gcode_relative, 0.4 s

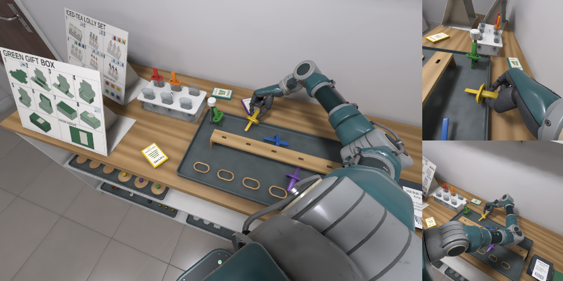R 440 -486 932, -14 40 -91, 95 32 0, 5, tips 15 32 124, 16 59 126, 6 44 67, -10 40 59, -21 40 54. Base. Head -34 54. Camera 112 -48 1479, 48 -33 -82, -57 -82 0

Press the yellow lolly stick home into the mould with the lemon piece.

G91 G1 X0.8 Y2.3 Z25.5 A0.0 B0.0 C0.0 S0.0
M100 (thumb) 0.0 -2.1 0.0
M100 (index) -0.1 1.9 0.9
M100 (middle) 0.1 1.1 -1.7
M100 (ring) -0.9 1.7 -2.1
M100 (little) -0.2 0.3 -1.4
